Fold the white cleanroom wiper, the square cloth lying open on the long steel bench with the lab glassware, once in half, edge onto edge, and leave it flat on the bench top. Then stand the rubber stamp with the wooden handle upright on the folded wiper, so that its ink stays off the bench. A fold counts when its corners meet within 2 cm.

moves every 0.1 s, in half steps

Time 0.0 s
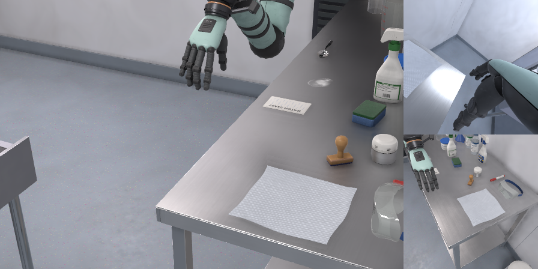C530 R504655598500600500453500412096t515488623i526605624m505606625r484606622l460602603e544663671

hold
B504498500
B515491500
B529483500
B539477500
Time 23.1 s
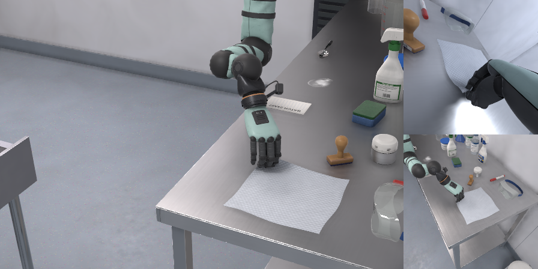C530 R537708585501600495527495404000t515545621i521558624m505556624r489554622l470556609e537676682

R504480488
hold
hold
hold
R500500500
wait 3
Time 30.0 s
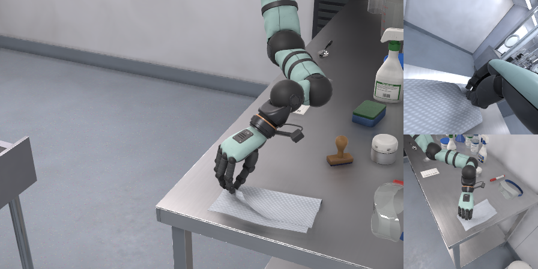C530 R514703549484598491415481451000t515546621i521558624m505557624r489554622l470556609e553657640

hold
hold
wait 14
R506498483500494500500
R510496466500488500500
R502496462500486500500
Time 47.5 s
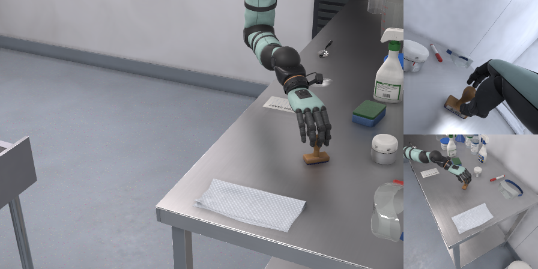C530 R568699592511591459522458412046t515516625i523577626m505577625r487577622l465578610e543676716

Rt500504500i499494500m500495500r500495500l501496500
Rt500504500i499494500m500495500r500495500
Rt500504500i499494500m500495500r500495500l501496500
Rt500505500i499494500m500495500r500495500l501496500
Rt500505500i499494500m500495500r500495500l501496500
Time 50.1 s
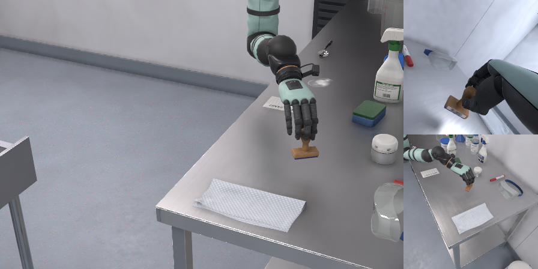C530 R557686576506591458512458410023t514526624i522564626m505565625r488558622l470558610e544677699

R437500428500516500500
R435500429500516500500
R432500433501518502500
R429502436501518502500
R429502440498516501500
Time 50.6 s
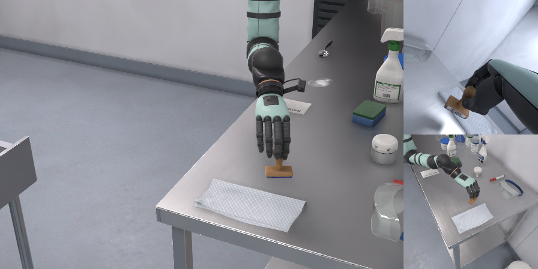C530 R538687557499591459497459409023t515526624i522563626m505565625r488558622l470558610e542676681

R427504443498516501500
R432514448500514500500
R443524456500512500500
R469536476
R491544493
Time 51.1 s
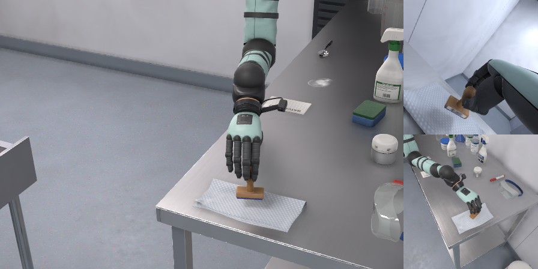C530 R522692544495591459487459410023t515526624i522563626m505565625r488558622l470558610e539673670

R500540500
R500528500
R502514499
hold
hold
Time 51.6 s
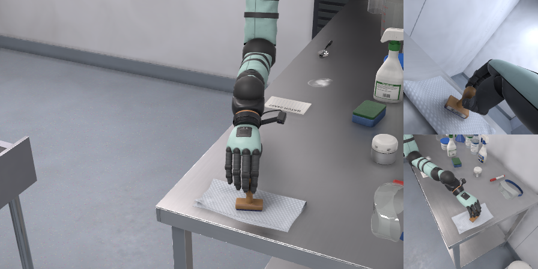C530 R522699544495591459487458410023t515526624i522563626m505565625r488558622l470558610e539673671

hold
Rt502509498i499494498m500498499
Rt500499500i500499500m500499500
Ri500501500m500501500r500501500l500501500
hold
Rt500500499i500501500m500501500r500502500l500502500
Rt500499500i500501500m500501500r500502500l500502500
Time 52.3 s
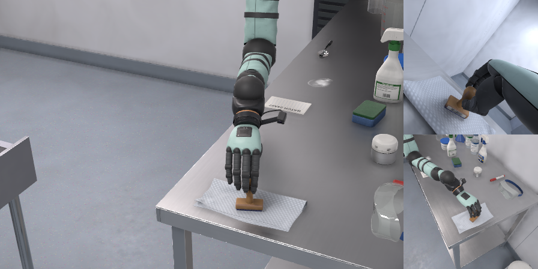C530 R522699544495591459487458410027t514524624i522566626m505567625r488559622l469559610e539673671

Rt500495500i500505500m500505500r499506500l499505500
Rt500493500i501511499m500509500r499510500l498507500
Rt500491500i501512499m500511500r499512500l497513500
Rt501491500i501511499m500511500r499515500l497514500
Rt501491500i501509500m500510500r499513500l497513500
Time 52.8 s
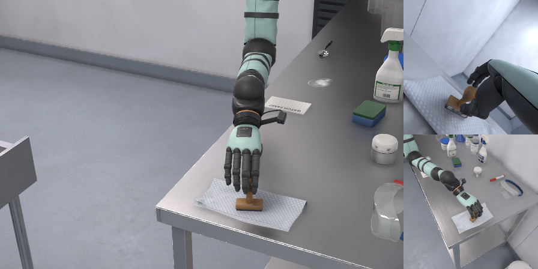C530 R522699544495591459487458410051t515514624i523579625m505580625r487575622l466575610e539673671

Rt500495500m500505500r499511500l498510500
Ri500503500l499507500
hold
R500490504
R503474512
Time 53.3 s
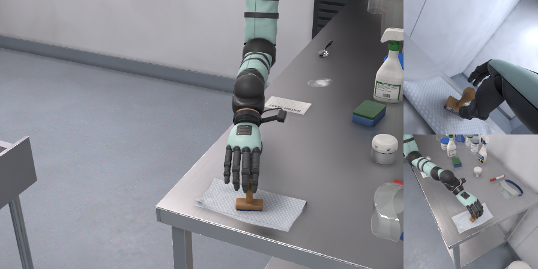C530 R522697544495591458487458410058t515510624i524583625m505583625r486583622l464584610e539673671

R503462518
R504454522
R503444529
R506434536
R506428543
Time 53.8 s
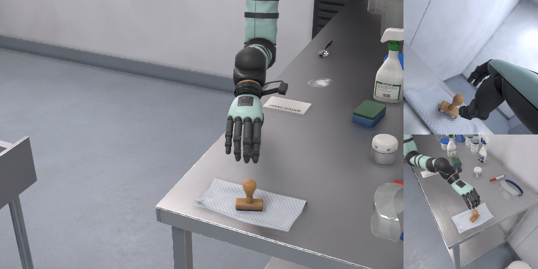C530 R523683551495591458487458410058t515510624i524583625m505583625r486583622l464584610e540675675

R507426545
R507436538
R504454526
R502474516
R500490506
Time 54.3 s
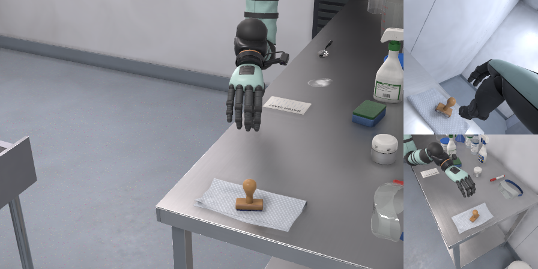C530 R525669561495591458487458410058t515510624i524583625m505583625r486583622l464584610e539675677

hold
hold
hold
hold
hold
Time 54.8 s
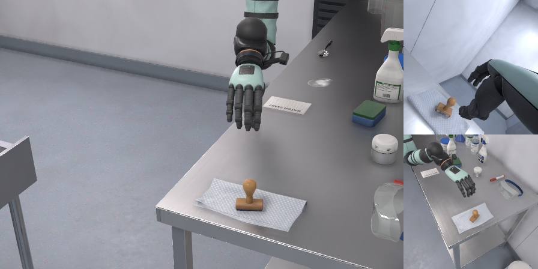C530 R525668561495591459487458410058t515510624i524583625m505583625r486583622l464584610e539675677

hold
hold
hold
hold
hold
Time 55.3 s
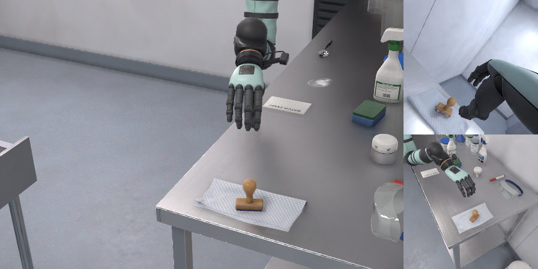C530 R525668561495591459487458410058t515510624i524583625m505583625r486583622l464584610e539675677

done
